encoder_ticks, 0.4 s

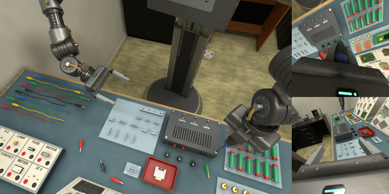R joints 80 40 -121 91 10 40 -114, 512 -85 167, -11 96 -25, 99 12 0, 110. L joints 114 43 -121 104 -72 13 125, 517 342 224, 0 0 -100, 40 92 0, 29. Torso joints 780. Base. Camera 777 200 719, -45 -28 -85, -50 86 -2
2963,2497,673,3088,2156,2506,747,110,3342,2534,674,3232,1227,2201,3471,29,780,0,0,2048

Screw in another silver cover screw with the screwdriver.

2963,2498,673,3089,2156,2506,746,110,3331,2535,674,3234,1233,2190,3473,0,780,0,0,2048
